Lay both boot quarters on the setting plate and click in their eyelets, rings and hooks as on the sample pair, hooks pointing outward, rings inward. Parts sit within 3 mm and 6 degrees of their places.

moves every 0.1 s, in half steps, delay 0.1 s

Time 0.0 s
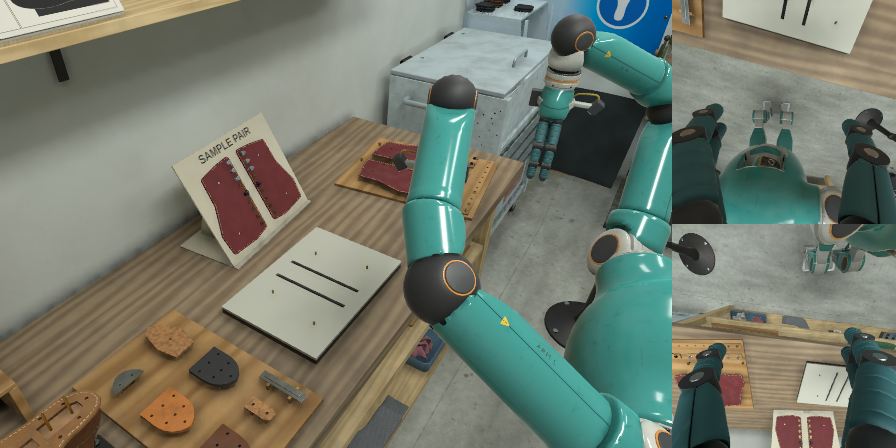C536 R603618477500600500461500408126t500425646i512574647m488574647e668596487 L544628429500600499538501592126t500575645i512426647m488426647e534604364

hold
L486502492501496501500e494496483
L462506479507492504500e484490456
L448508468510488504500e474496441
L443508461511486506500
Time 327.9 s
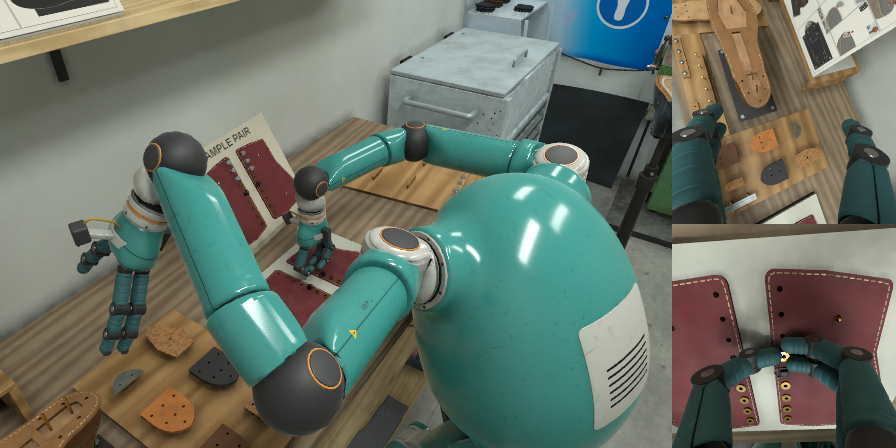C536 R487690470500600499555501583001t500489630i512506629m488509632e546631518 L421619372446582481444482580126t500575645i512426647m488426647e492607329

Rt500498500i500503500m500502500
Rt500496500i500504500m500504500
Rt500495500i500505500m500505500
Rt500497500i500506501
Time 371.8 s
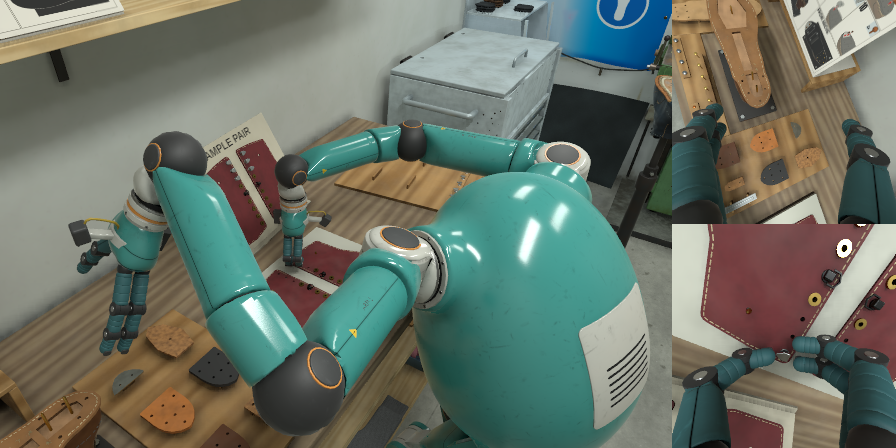C536 R476687479500600500494500400016t500483629i512516630m488516630e543628513 L421619372446582481444481580126t500575645i512426647m488426647e492606329

R501496510
R504500518
R505502520
R504502518
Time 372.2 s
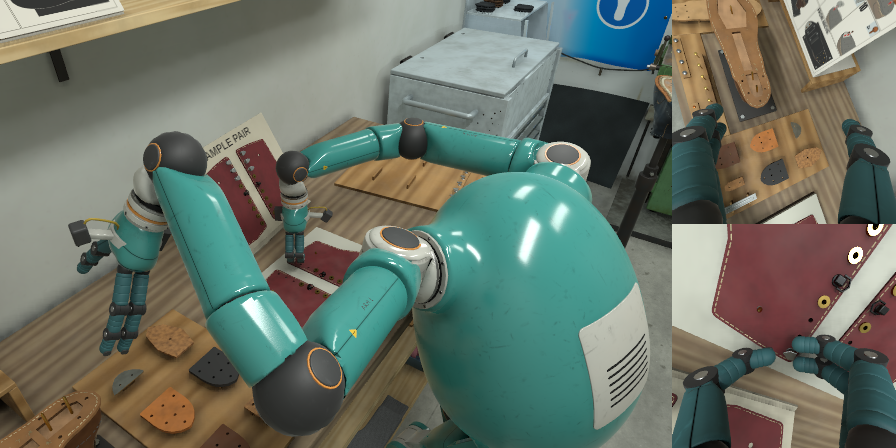C536 R477686481500600500498500400016t500483629i512516630m488516630e544627515 L421619372446582481444482581126t500575645i512426647m488426647e492606329

R503506509
R501510504
R500512500
R500512500
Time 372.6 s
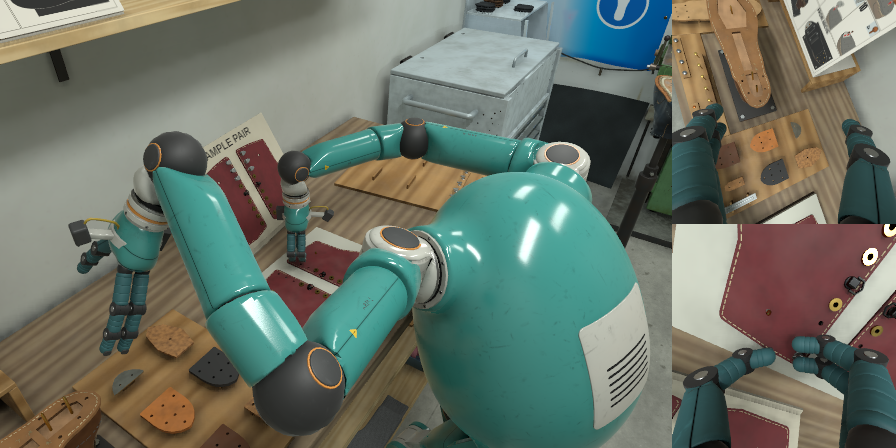C536 R477688483500600500498500400016t500483629i512516630m488516630e545628516 L421619372446582481444481580126t500575645i512426647m488426647e492606329

R500512500m500500501
R501512502
hold
hold
R499502503m500502503
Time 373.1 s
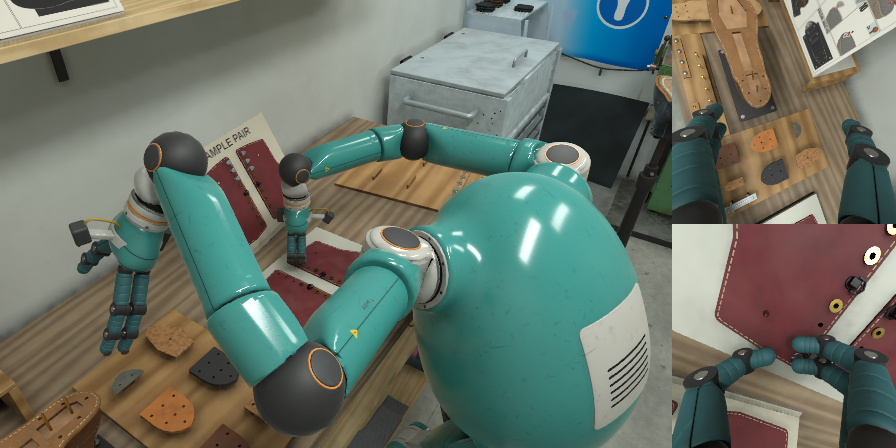C536 R477689483499600500498500400015t500483629i512516630m488515628e545629517 L421619372446582481444481580126t500575645i512426647m488426647e492606329

R499494503m500502504
R501490502m500502504
R500488500m500502503
R497492492m500499500
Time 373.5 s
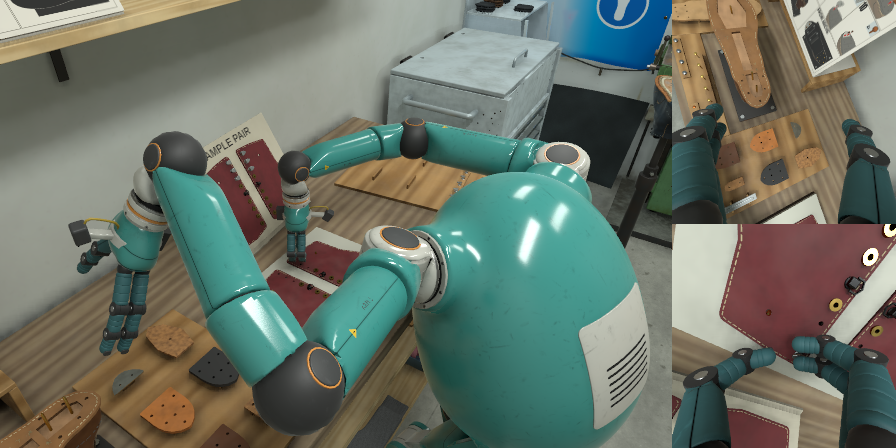C536 R477687483500600500498500400016t500483629i512516630m488517632e545628517 L421619372446582481444482581126t500575645i512426647m488426647e492606329

R495496485m500499498
R496500482
R497502484
R497504491
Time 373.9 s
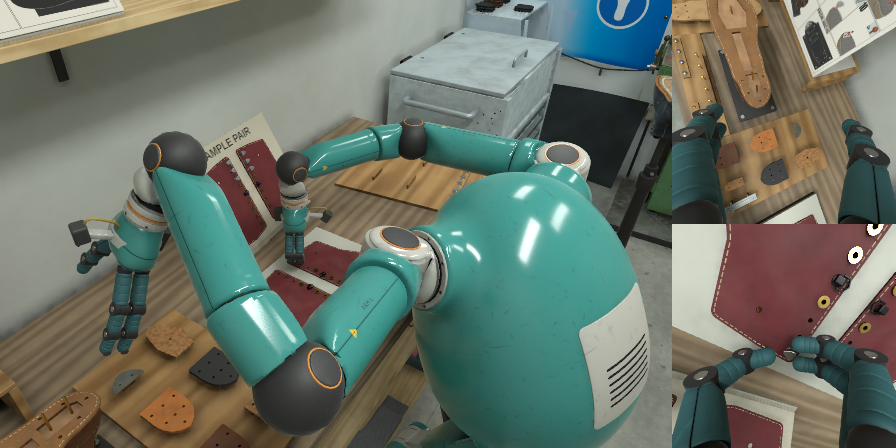C536 R477687480500600500498500400016t500483629i512516630m488516631e544628515 L421619372446582481444481580126t500575645i512426647m488426647e492606329

R499508496
R500510500
R500510500
R498506501
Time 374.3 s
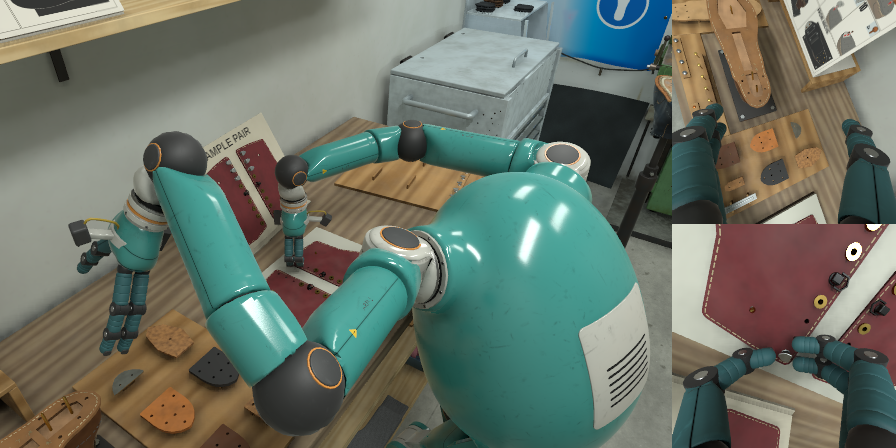C536 R476688479500600500498500400016t500483629i512516630m488516630e543628514 L421619372446582481444482580126t500575645i512426647m488426647e492606329

hold
hold
Rt500504500i500496500m500496500
Rt500505500i500495500m500495500
hold
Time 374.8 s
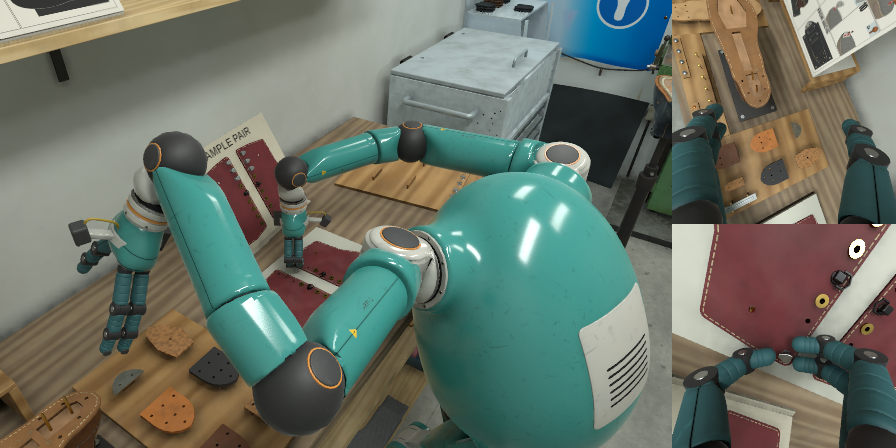C536 R476689479500600500498500400014t500484629i512515630m488515630e543629514 L421619372446582481444481580126t500575645i512426647m488426647e492606329

Rt500501499i500499499m500499499
Rt500501499i500499499m500499499
Rt500502499m500498499
Ri500499500
R500498500
R500494500i500499500m500497499
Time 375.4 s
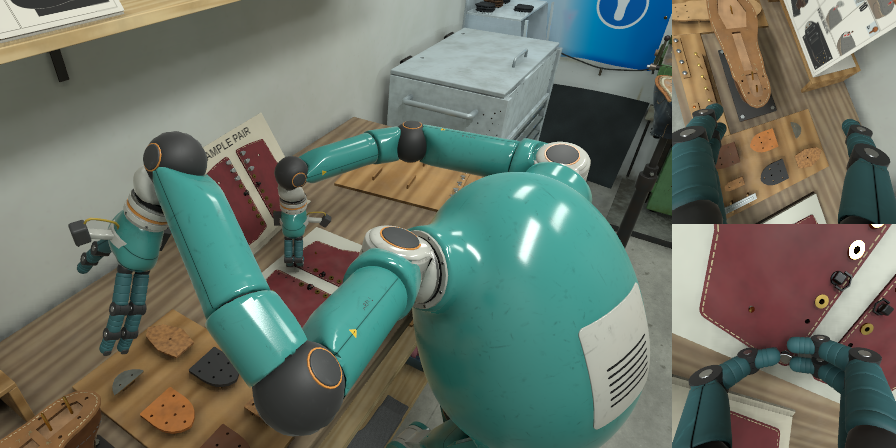C536 R476689479500600500498500400007t500488629i512511630m488513631e543629514 L421619372446582481444482580126t500575645i512426647m488426647e492606329

Ri500499500
R500496500
Rt500502499
Ri500499500
hold
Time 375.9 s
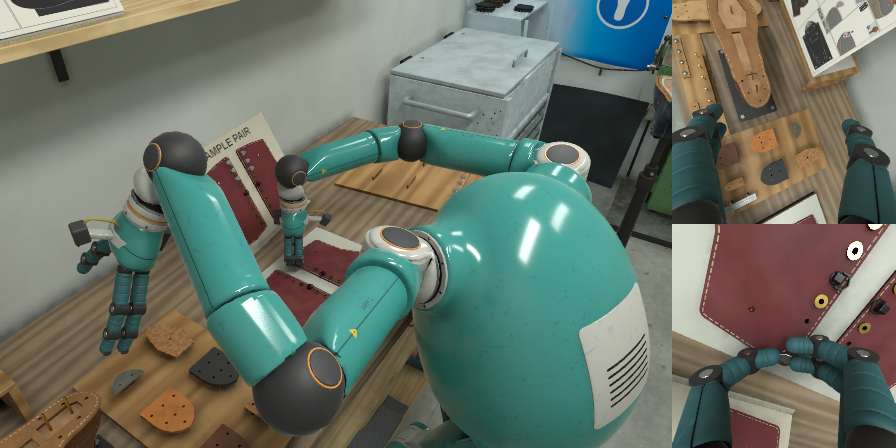C536 R476688479500600500498500400006t500488629i512509630m488513631e543628514 L421619372446582481444482580126t500575645i512426647m488426647e492606329

hold
R500502500
R500506500
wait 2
R500502500t500501500m500499500
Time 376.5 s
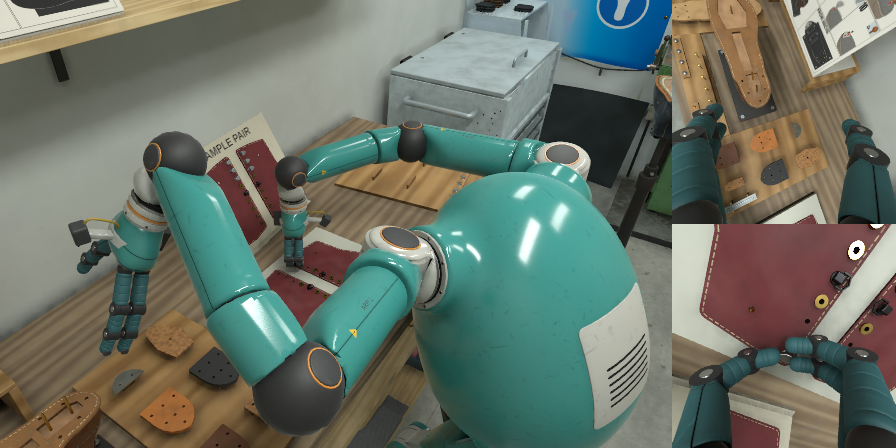C536 R476689479500600500498500400006t500488629i512509630m488513631e543629514 L421619372446582481444481580126t500575645i512426647m488426647e492606329

Rt500499500i500501500m500501500
Rt500497500i500503500m500502500
Rt500496500i500504500m500504500
Rt500495500i500506500m500504500
Ri500505501
hold
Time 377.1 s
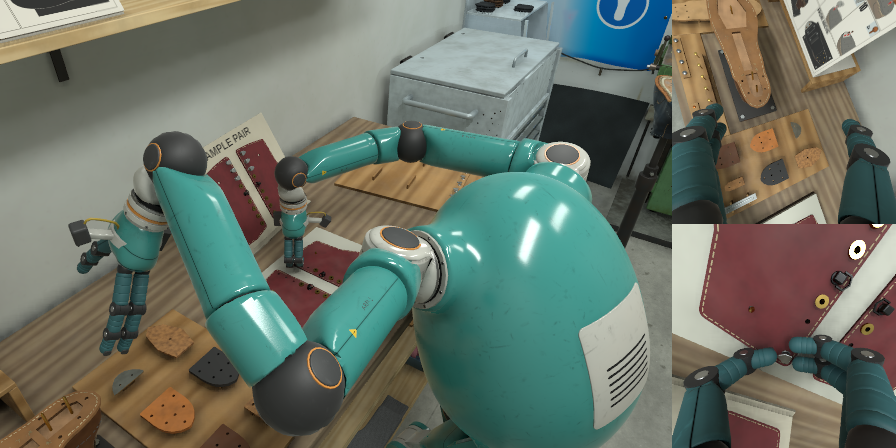C536 R476689479500600500498500400014t500483629i512514630m488516631e543629514 L421619372446582481444482580126t500575645i512426647m488426647e492606329

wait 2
R500498500i500501500
R500494500
R500488500
R500476500
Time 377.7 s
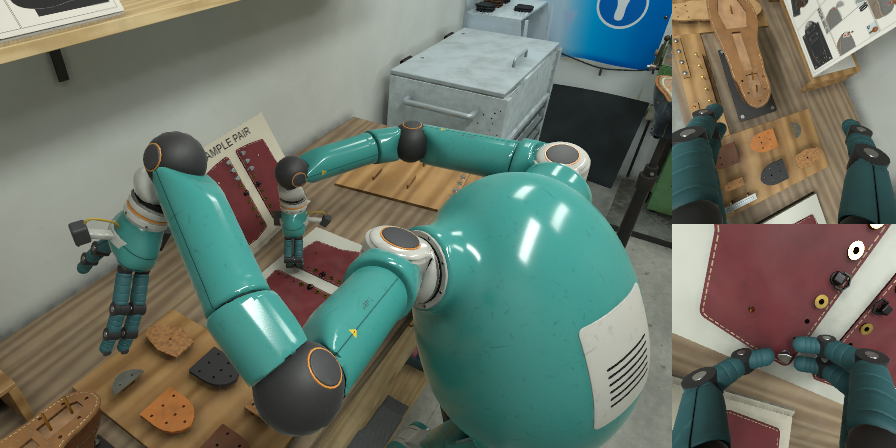C536 R476688479500600500498500400018t500482629i512517630m488517631e543629514 L421619372446582481444482580126t500575645i512426647m488426647e492606329

R503464501500498500500t500497500i500503500m500503500
R514464510500494500500
R526472520500488500500
R549482536500478500500
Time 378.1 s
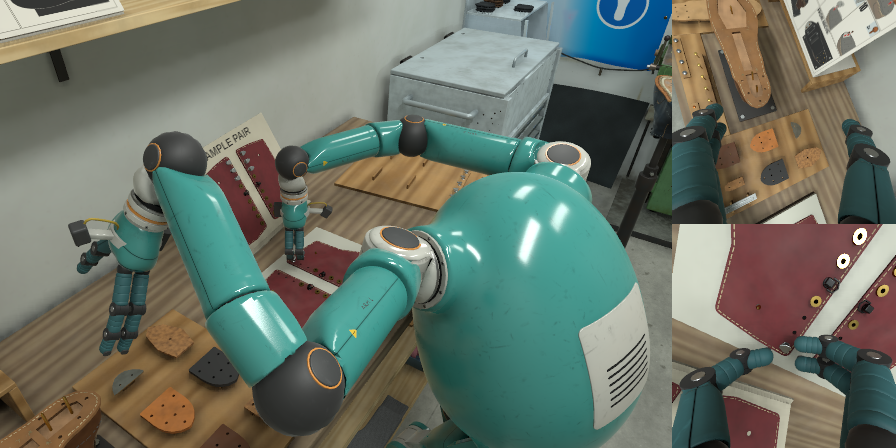C536 R478681481500600500501500400022t500480629i512519630m488519631e545624517 L421619372446582481444481580126t500575645i512426647m488426647e492606329

R569492550499468498500
R585498561499462498500
R594498567500458500500
R594500569500456500500
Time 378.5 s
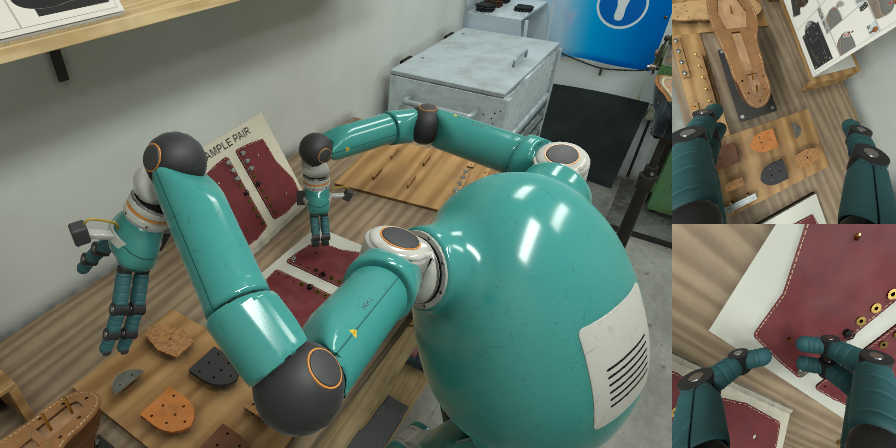C536 R491679490500600500522500402024t500479629i512520630m488520631e555624530 L421619372446582481444481581126t500575645i512426647m488426647e492606329

R594502569501456497500
R596502568501456497500
R599500569499456498500
R599500569499456498500
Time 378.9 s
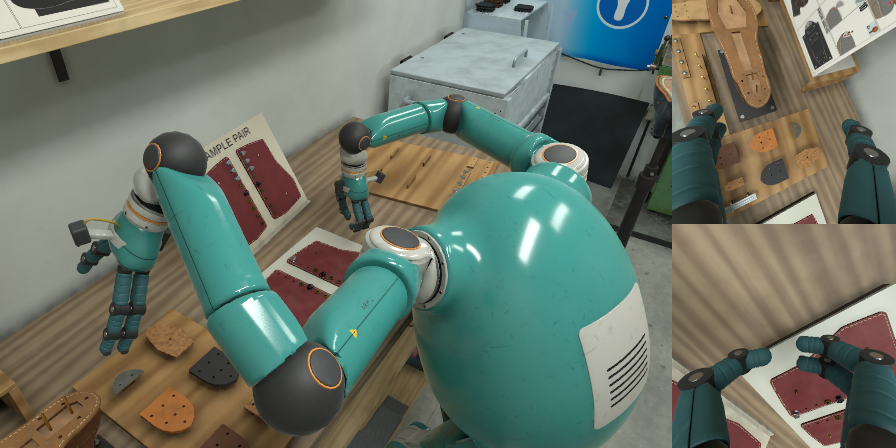C536 R512680505499600501552501415024t500479629i512520630m488520631e575625546 L421619372446582481444481581126t500575645i512426647m488426647e492606329

R597500570499456498500
R594500569499456498500
R597500570501456497500
R596500568501456497500e620486511
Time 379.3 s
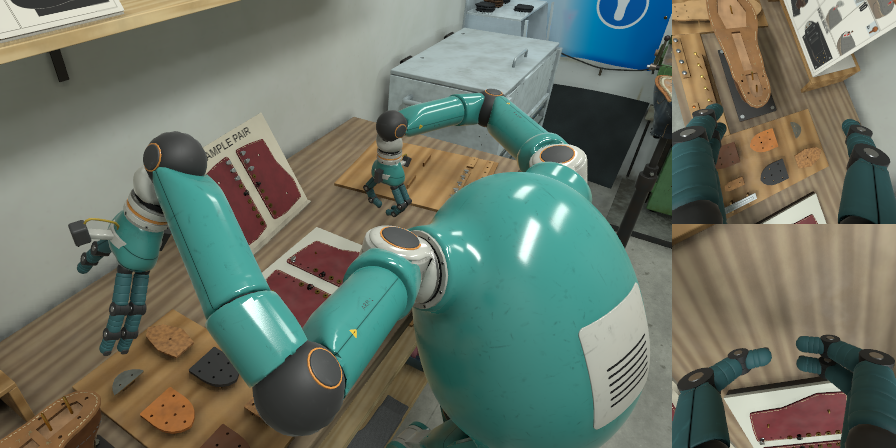C536 R533679519499600500577501437024t500479629i512520630m488520631e601625554 L421619372446582481444481581126t500575645i512426647m488426647e492606329

R596500568499456498500e618480499
R596500568500456500500e623482488
R596500568500456500500e622480478
R598500567499456498500e614472468
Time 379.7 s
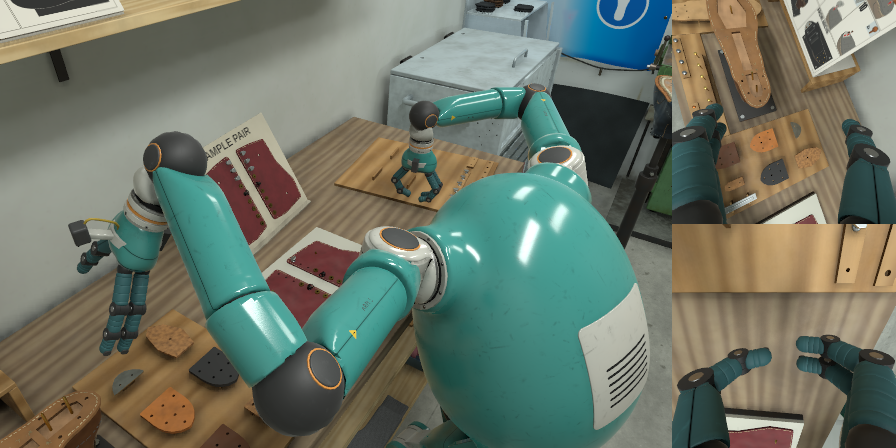C536 R555679534499600500594501465024t500479629i512520630m488520631e627621554 L421619372446582481444481581126t500575645i512426647m488426647e492607329

R593498565500456500500
R582502558502460499500
R568510548502468499500
R546520535500478500500
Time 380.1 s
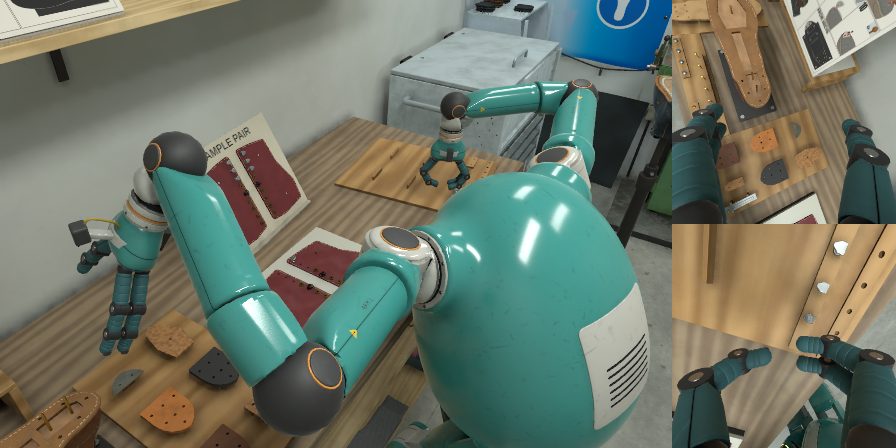C536 R575680548499600500600501496024t500479629i512520630m488520631e650615546 L421619372446582481444481581126t500575645i512426647m488426647e492606329

R526528520500488500500
R512528509
R503522503
R500514500
